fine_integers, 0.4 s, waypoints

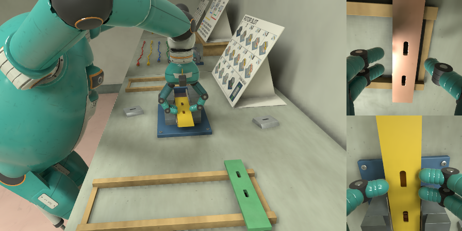R 421 -244 74, 0 0 -100, -99 11 0, 32, tips 0 -26 130, 12 24 131, -12 23 131. L 502 226 62, 0 0 -100, 99 -11 0, 49, tips 0 33 146, 12 -32 146, -12 -33 147. Base. Camera 305 -941 401, 11 90 -43, 99 -15 -5
42118,-24415,7450,20954,-23352,-38,3213,0,-2580,13011,1151,2357,13064,-1152,2330,13074,50229,22563,6223,-23346,-20979,-18,4874,0,3348,14563,1152,-3210,14645,-1151,-3262,14695,0,0,0

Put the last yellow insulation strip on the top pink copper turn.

42193,-24494,6456,20983,-23337,-33,1719,0,-2274,12922,1151,2078,12996,-1152,2082,12940,50233,22560,6222,-23348,-20979,-16,4918,0,3374,14567,1152,-3192,14648,-1152,-3289,14696,18,8,-2
